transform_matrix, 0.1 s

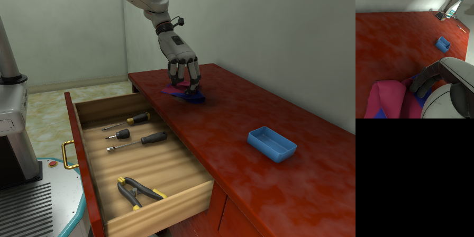R 176 711 781, -1 1 -100, 97 24 -1, 66, tips 22 26 176, 34 114 177, 9 113 177, -14 57 94, -30 56 85. Camera 851 318 1111, -74 42 -52, 47 88 5
matrix: -0.241 0.970 -0.012 0.176 0.971 0.241 0.005 0.711 0.008 -0.010 -1.000 0.781; gripper: 0.066; thumb: 0.022 0.026 0.176; index: 0.034 0.114 0.177; middle: 0.009 0.113 0.177; ring: -0.014 0.057 0.094; little: -0.030 0.056 0.085

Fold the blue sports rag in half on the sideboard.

matrix: -0.241 0.970 -0.022 0.169 0.971 0.241 -0.004 0.708 0.001 -0.022 -1.000 0.778; gripper: 0.086; thumb: 0.022 0.013 0.176; index: 0.033 0.121 0.177; middle: 0.008 0.121 0.177
